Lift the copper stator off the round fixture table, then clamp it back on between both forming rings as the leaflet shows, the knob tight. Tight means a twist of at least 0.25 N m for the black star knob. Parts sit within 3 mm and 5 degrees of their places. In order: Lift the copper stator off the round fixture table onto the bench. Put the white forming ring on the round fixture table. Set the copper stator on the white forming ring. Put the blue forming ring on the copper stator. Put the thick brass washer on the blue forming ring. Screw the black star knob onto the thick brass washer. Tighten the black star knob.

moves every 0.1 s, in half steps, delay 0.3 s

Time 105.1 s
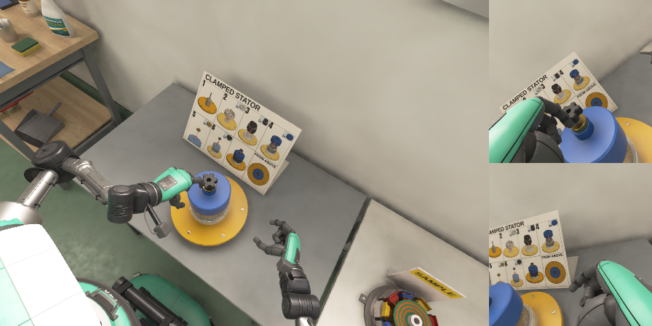C558 R533681304441558556569500573035t515512624i515581625m506544574r490541566l479539559e539639177 L479674328525595518437530428040t515493624i518420625m506457574r490460566l479461560e386669346

L552500495500492500500i500489500e557490498
L547500476500492500500i501494500
L535498462500492500500i502497500
L514498454502492500500
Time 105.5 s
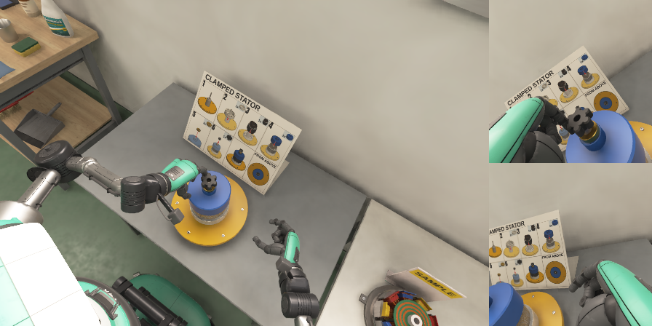C558 R532681305441558556569500573035t515512624i515581625m506544574r490541566l479539559e539638177 L484675335523595519443529423041t515493624i513417625m506457574r490460566l479461560e390669346

L496498453502494500500i503502500
L481500460500494500500i502505501e516484499
L468498472500492500500i501508501e499470508
L459498491500490500500i499510501e482466511
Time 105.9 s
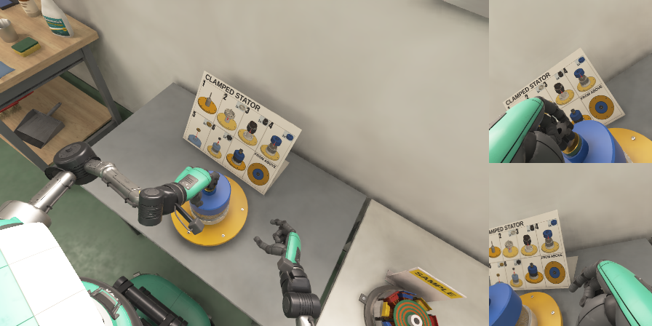C558 R533681305441558556569500573035t515512624i515581625m506544574r490541566l479539559e539638177 L491675329522595521448529419046t515493624i514407625m506457574r490460566l479461560e402668344

L456500508500488500500i498510500e469468513
L465502526500488500500e463468512
L479502537500490502500i497501500e466468510
L499500542498490502500i497498500e479466506
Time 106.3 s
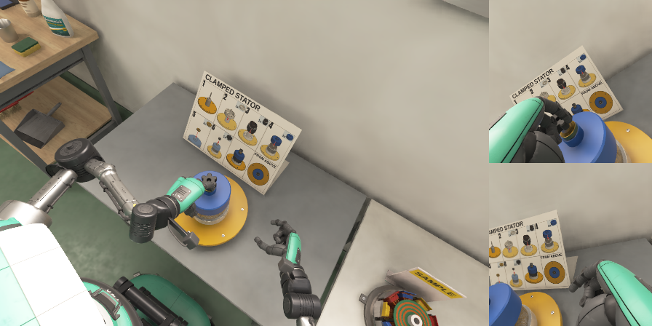C558 R533681304440558556569500573035t515512624i515581625m506544574r490541566l479539559e539639176 L486675323521595522452530417044t515493624i519412626m506457574r490460566l479461560e403663345

L517500540498490502500i496495500e495466503
L534500528500490500500i497492500e518476499
L546502518500492500500i499488500e536488494
L546502502500496500500i500489499e538490492
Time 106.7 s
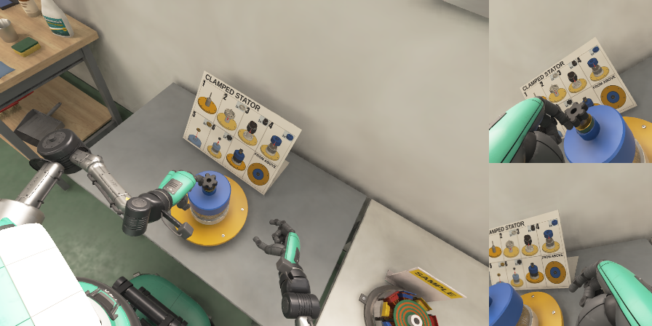C558 R533681304441558556569500573035t515512624i515581625m506544574r490541566l479539559e539639177 L481675329519595523459530414039t515493624i516422625m506457574r490460566l479461560e396656347

L536498492500496500500i501494499e532484493
L518498491i502497500e519488495
Li503500500
L498498498i503503501
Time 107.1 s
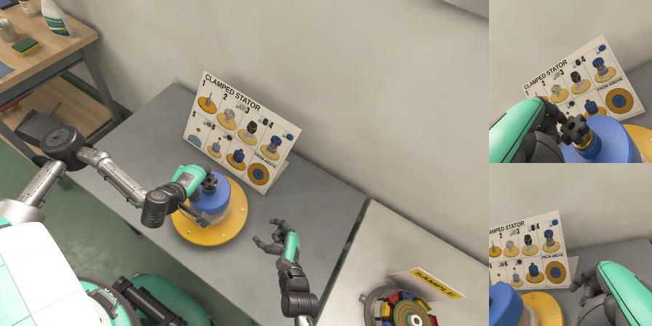C558 R533681305441558556569500573035t515512624i515581625m506544574r490541566l479539559e539638177 L488675334517595524465529411044t515493624i512412625m506457574r490460566l479461560e401653346

Li503505501
Lt500498500i501503501
L502496498495500503500t500492500
L502494502491498506500t500498500i500506501e500484500
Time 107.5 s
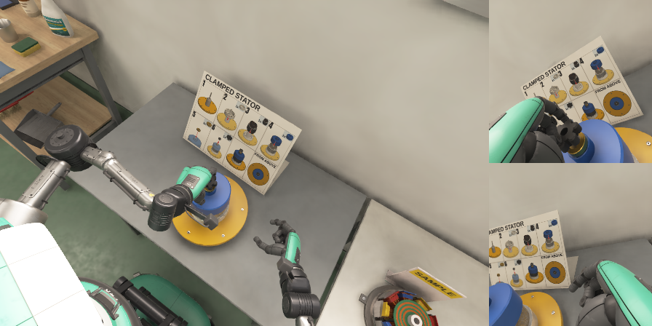C558 R533681305441558556569500573035t515512624i515581625m506544574r490541566l479539559e539639177 L491675333517595525466529411046t515493624i514407624m506457574r490460566l479461560e404651346

L502492511484496509500t500488500i501517501m500500498r500500498l500500498e498470500
L501492516479494513500t501478497i502529498m500500497r500500497e500464498
L501492516477494516500t502469493i503535494m500500497r500500497l501500497e500464498
L500490514475494514500t502476494m500500497r500500497l501499497e505466495
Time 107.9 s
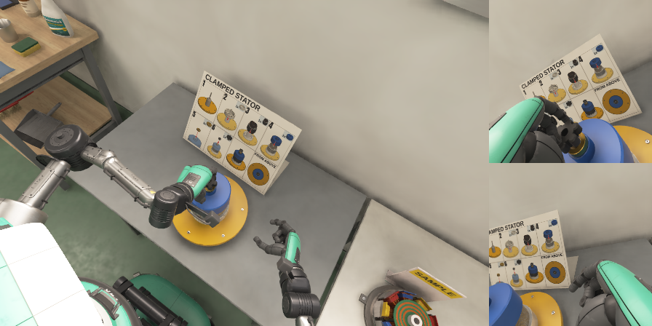C558 R533681305441558556569500573035t515512624i515581625m506544574r490541566l479539559e539639177 L491675333515597521466525409041t515489624i515408625m506457574r490460566l479461560e404650346

L501490508480496511500t500511502i500499500m500500503r500500502l500500502e501472496
L499490506488496508500t500512502r500500502l500500502e503480496
Lt500512501i499495501r500499503e505488497
L498496502498500502500t500506500r500500502l500500501
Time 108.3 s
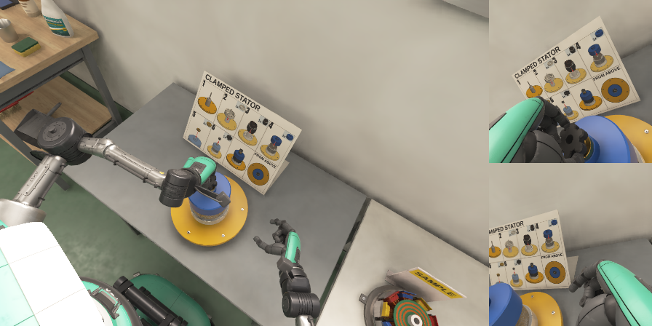C558 R533681305440558556569500573035t515512624i515581625m506544574r490541566l479539559e539639177 L491674336504600506469507405016t515473623i516427625m506457571r490460563l479460557e404642345

Lt499500500
Lt500494500i500503500
Lt500493500i500506500
L500500500t500494500i500506500
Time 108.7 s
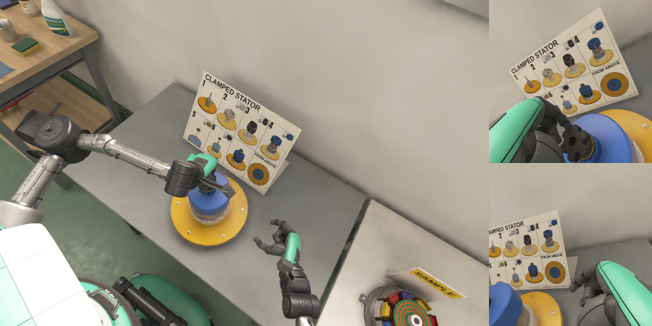C558 R533681304441558556569500573035t515512624i515581625m506544574r490541566l479539559e539639177 L491672337500600500470500405031t515485625i515423626m506457574r490460565l479461559e405640344

Lt500495500i500502500
Lt500496500
Lt500495499i501509499m500500499r500500499
Lt501486497i502519496m500500497r500500497l501500498
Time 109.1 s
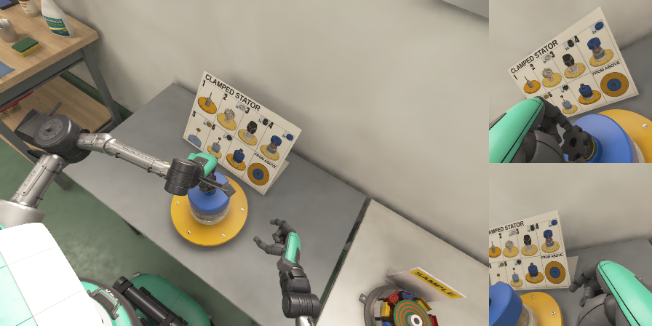C558 R533681305441558556569500573035t515512624i515581625m506544574r490541566l479539559e539639177 L491672337500600500470500405023t515479625i515425626m506457574r490460566l478461559e405640345

Lt501478493i503527492
L500500500500504500500t502475492i504528491m500500497r500500497l501500497
L498498500500528500500t502472490i504530489m500500497r500500497
L498498500500556500500t502474492i504527491m500500497r500500497l500500498
L498498500500568498500t501480494i503522493m500500497r500500497l500500498
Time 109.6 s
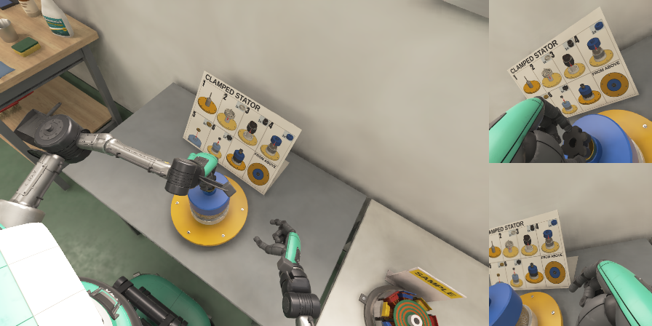C558 R533681305440558556569500573035t515512624i515581625m506544574r490541566l479539559e539639177 L491673337500600500470500405018t515476624i515429625m506457572r490460564l479461558e405640345

L498498500500568498500t500477493i504525492m500500497r500500497l500500498e445514511
L498498500502566498500t501474491i504528490m500500497l500499498
L498498500502564500500t500470489i505531488m500500497r500499497l500499498
L498498500500560500500i506532488m500500497l500499498
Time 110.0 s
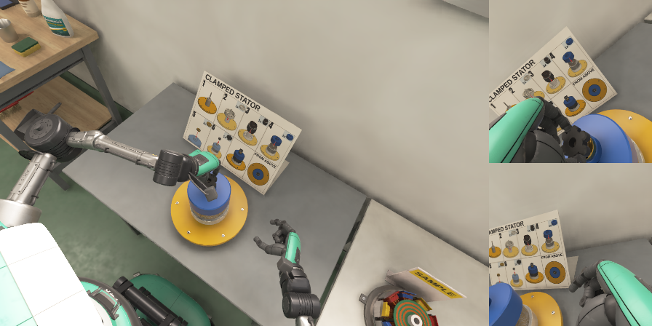C558 R533681305440558556569500573035t515512624i515581625m506544574r490541566l479539559e539639177 L491673337500600500436500424017t517475624i515430625m507456568r490460560l479460555e397643347

L498496500498558498500l500499498
L500496500500556498500m500499498r500499499
L500496500500554498500
L498496498500550498500t497468488i506535486r499498499l500499499
